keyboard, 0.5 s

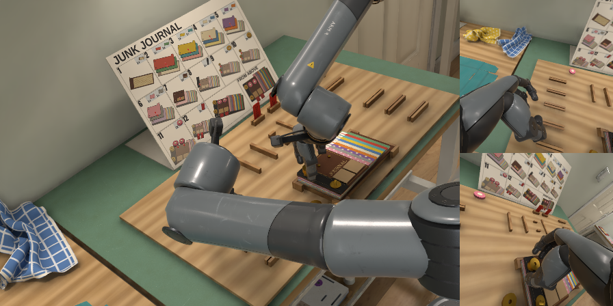R 62 709 849, 0 100 0, -11 0 99, 42, tips 17 18 124, 26 76 125, 6 76 124, -13 40 66. L -107 639 674, 42 78 47, 90 -39 -17, 18, tips 17 -22 107, 26 -70 109, 6 -44 75, -13 -40 67. Base. Camera 1581, -9 61 79, 99 14 0

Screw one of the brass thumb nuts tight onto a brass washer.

R> s2 q55
